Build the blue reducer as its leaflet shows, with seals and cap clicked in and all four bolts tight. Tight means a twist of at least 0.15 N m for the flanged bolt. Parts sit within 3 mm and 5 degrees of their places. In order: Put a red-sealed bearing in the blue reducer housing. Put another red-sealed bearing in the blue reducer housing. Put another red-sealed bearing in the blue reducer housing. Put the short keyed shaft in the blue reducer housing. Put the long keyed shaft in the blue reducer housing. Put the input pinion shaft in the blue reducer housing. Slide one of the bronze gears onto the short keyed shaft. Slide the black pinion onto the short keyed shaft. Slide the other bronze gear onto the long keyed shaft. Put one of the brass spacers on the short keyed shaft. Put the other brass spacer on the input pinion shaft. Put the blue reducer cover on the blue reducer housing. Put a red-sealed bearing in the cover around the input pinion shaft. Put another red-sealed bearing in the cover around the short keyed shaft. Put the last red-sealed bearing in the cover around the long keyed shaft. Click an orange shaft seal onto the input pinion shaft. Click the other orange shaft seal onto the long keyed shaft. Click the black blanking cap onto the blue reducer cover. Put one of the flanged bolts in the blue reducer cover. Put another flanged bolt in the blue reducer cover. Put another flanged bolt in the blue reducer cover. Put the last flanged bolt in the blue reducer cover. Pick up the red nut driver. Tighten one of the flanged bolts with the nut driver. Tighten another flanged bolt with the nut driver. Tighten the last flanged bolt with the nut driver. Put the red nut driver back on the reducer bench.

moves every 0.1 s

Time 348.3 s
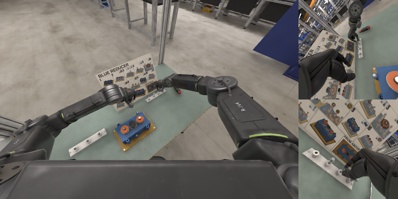C556 R520659380500600500441500581001t513528605i514547606m505537562r492534555l482533550e569576309 L476629334500600501460501408012t513478604i513443606m505464562r492466556l482467550e400596278 E500556

Rt501510497i501492497
Rt501511497i502491498m500500497r500500498l501500498
Rm500500497r500500498l500500498
R500498498
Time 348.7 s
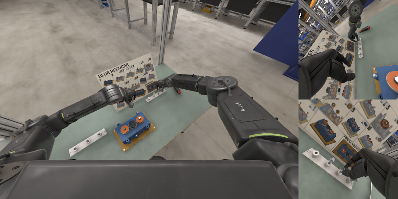C556 R520659380500600500441500581000t513530605i514548606m505537558r492534552l482533547e569576309 L476629334500600501460501408012t513478604i513443606m505464562r492466556l482467550e400596278 E500556

R500496498t501511497i501488496m500500498r500501498l500501498e498494501
R500493498t501512496i501487495m500500498e499492502
R500490498t502513496i502486495m500500498r500501498l500501498
R500485498t502515495i503486494m500500498
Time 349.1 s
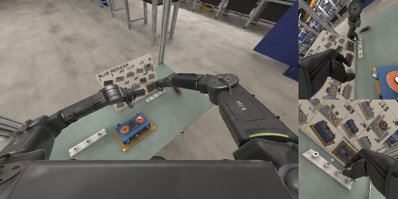C556 R520658380500600500441500581000t513529605i514547606m505537556r492535550l482534545e569574309 L476629334500600501460501408012t513478604i513443606m505464562r492466556l482467550e400596277 E500556

R501479498t502513496i502488496m500500498r500500498l500501498
R501475498t501509497i499492497m500501498r500501498
R501475498t502509497i499492497
R500480498
